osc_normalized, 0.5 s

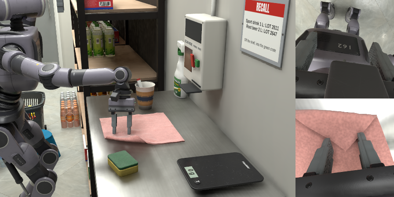R 483 -658 21, -8 -27 -96, -97 24 1, 44. L 279 -23 415, 0 0 -100, 0 -100 0, 94. Camera 346 -1802 562, 19 92 -34, 98 -21 -1

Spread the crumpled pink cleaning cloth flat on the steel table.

[0.000, 0.000, 0.000, 0.002, -0.003, 0.000, 0.48, 0.000, 0.000, 0.000, 0.000, 0.000, 0.000, -1.00]
